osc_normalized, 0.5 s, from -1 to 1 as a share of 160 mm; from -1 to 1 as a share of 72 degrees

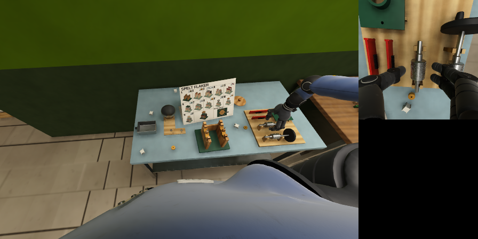R 477 -765 76, 0 0 -100, -99 12 0, 61, tips 0 -42 176, 15 42 178, -15 42 178. Base. Camera 122 -26 894, 53 -10 -84, -20 -98 -1

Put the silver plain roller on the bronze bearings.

[0.002, 0.004, -0.085, 0.000, 0.000, 0.000, 0.19, 0.000, -0.006, 0.003, 0.000, 0.000, 0.000, 0.000, 0.000, 0.000, 0.000, 0.000, 0.000]
